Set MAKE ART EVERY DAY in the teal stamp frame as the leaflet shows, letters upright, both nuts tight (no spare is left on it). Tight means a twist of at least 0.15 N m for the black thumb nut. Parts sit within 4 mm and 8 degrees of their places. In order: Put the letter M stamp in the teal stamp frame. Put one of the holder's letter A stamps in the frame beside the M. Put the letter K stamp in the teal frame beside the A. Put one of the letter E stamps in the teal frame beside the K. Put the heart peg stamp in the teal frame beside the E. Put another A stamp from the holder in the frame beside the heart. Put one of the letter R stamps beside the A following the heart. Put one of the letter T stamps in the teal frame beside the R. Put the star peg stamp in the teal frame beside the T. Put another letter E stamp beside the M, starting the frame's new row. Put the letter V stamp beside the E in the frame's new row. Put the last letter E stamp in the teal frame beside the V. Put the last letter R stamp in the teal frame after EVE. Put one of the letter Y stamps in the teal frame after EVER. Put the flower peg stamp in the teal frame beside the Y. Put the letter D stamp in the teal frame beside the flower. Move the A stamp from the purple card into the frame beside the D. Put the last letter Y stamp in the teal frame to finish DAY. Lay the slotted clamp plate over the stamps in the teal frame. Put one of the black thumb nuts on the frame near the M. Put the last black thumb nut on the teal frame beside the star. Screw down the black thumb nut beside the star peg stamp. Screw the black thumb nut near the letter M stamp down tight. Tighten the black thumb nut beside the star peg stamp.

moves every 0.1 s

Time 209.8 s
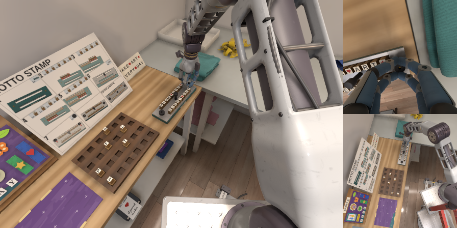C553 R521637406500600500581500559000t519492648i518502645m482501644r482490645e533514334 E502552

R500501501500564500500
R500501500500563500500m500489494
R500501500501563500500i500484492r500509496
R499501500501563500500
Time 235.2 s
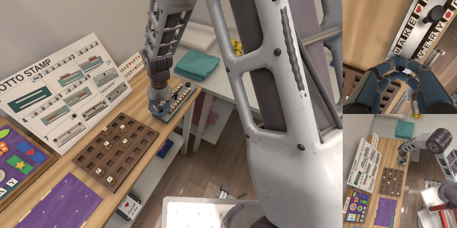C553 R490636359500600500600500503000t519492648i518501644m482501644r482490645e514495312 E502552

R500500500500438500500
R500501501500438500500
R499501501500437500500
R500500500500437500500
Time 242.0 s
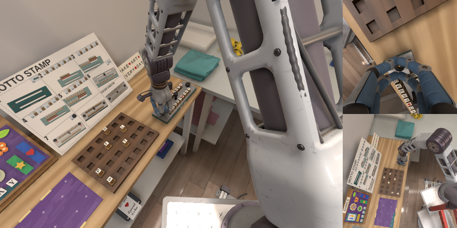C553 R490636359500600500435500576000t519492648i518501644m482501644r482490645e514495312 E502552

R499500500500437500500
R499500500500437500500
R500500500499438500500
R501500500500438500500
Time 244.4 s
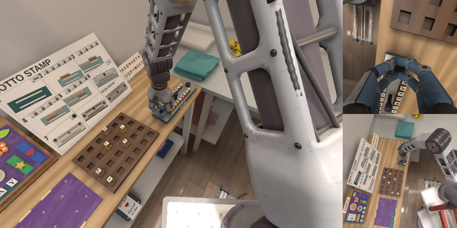C553 R489637359500600500408501539000t519491649i518500644m482501644r482490645e514496313 E502552

R500502500501564500500
R501503500500564500500
R501502499500564501500
R501502499500564500500
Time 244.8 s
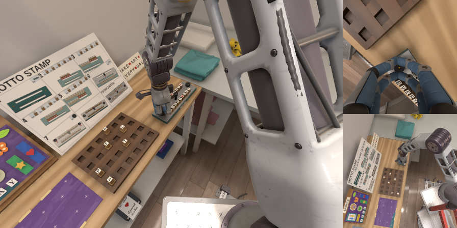C553 R489637359500600500474500597000t519491648i518501644m482501644r482490645e514496312 E502552

R501502499500564500500
R500502499500563500500
R500502499500563500500
R500502499500563500500
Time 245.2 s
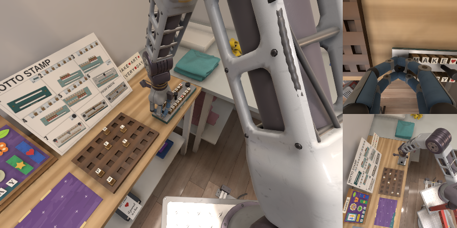C553 R490637359500600500559500581000t519491648i518501644m482501644r482490645e514496312 E502552

R500502499500564500500
R499502499500564500500
R499502499500564500500
R499502499500563500500
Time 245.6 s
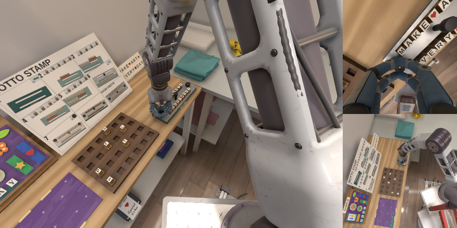C553 R490637359500600500600500504000t519492648i518501644m482501644r482490645e514496312 E502552

R500502499500563500500
R500502499500564500500
R499502500500560500500
R499502500500539500500
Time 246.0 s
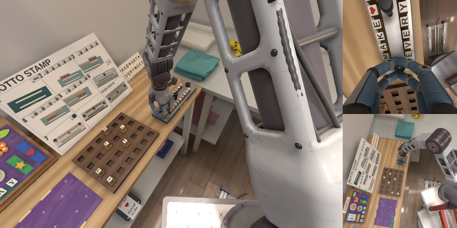C553 R490637359500600500569500428000t519492648i518501644m482501644r482490645e514496313 E502552

hold
hold
R499502500500501500500
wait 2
R499499500500478500500
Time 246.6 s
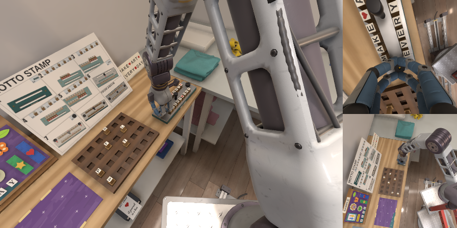C553 R490637359500600500565500424000t519491648i518501644m482501644r482490645e514496313 E502552

R499496500500454500500
R500496500500443501500
R500498500500443501500
R500500500500443500500
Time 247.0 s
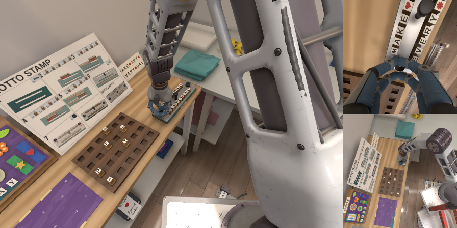C553 R490636359500600500599500486000t519492648i518501644m482501644r482490645e514495312 E502552

R499501500500442500500
R499501501500442500500
R500500501500442500500
R500499500500442500500
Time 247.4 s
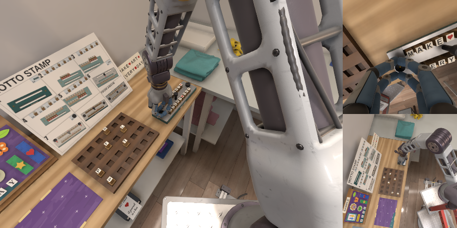C553 R490636359500600500577500564000t519492648i518501644m482501644r482490645e514495312 E502552

R501500500500442500500
R500500500500443500500
R500500500500443500500
R500500500500442500500
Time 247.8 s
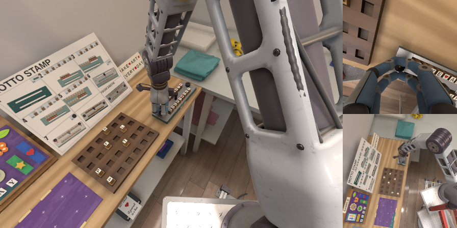C553 R489636359500600500504500600000t519492648i518501644m482501644r482490645e514495312 E502552

R500501500500442500500
R500501500500442500500
R500500500500442500500
R500500500500442500500
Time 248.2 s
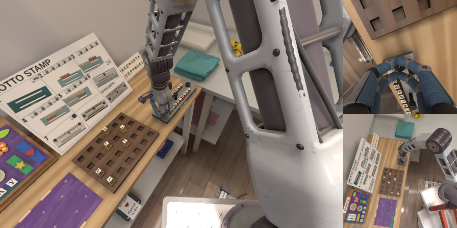C553 R489636359500600500429500570000t519492648i518501644m482501644r482490645e514495312 E502552

R500500500500443500500
R500500500500443500500
R500499500500442500500
R500499500500442500500
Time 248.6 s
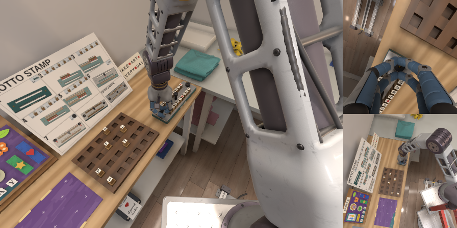C553 R490636359500600500400500495000t519492648i518501644m482501644r482490645e514495312 E502552

R500500500500446500500
R500503500500465500500
R500505499500490500500
R500504500500521499500
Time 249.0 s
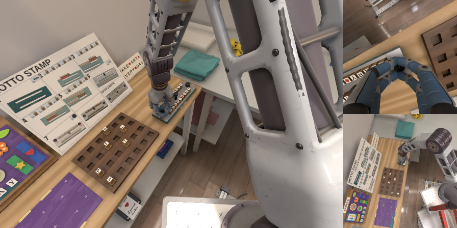C553 R490637358500600500415500447000t519491648i518500644m482501644r482490645e514496312 E502552

R500503501500545499500
R500503500500556500500
R500503500500559500500
R500503500500559500500
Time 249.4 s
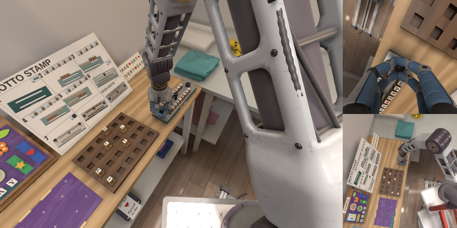C553 R489637359500600500401500515000t519491648i518500644m482501644r482490645e514496312 E502552

R500503500500559500500
R501503499500559500500
R501503499500559500500
R501502499500559500500
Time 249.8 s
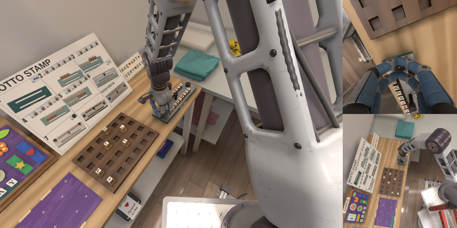C553 R489637359500600500444500583000t519493648i518501644m482502644r482490645e514496313 E502552

R501501499500559500500
R501501499500559500500
R500502499500559500500
R500502499500559500500
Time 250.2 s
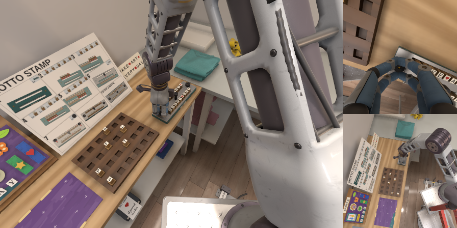C553 R490638359500600500524500597000t519494648i518501644m482502644r482490645e514496313 E502552

R500501499500559501500
R499501499500559501500
R499501500500559500500
R499501500500559500500
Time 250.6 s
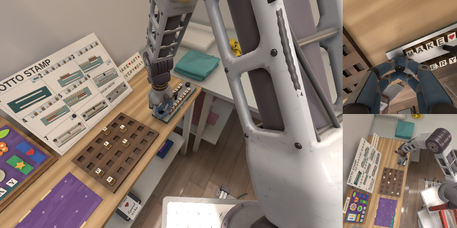C553 R490637359500600500588500548000t519493648i518501645m482502644r482490645e514496313 E502552

R499501501500559500500
R499501500500560500500
R499501500500559500500
R500501500500559500500
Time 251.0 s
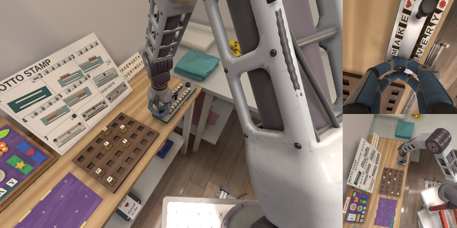C553 R490637359500600500594500466000t519492648i518501645m482502644r482490645e514496313 E502552

R500501500500555500500
R500501499500536500500
hold
hold
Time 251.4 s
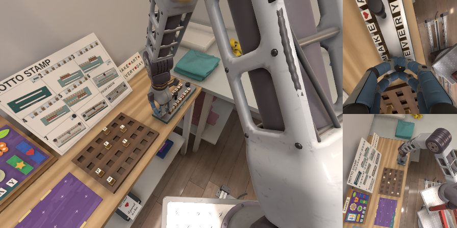C553 R490637359500600500565500424000t519491648i518500644m482503644r482491644e514496313 E502552

R500502500500501500500
R499500500
R499493499500500500500
R499486499500498500500
R499486500501490499500t500508495i500495497m500497498r500504498
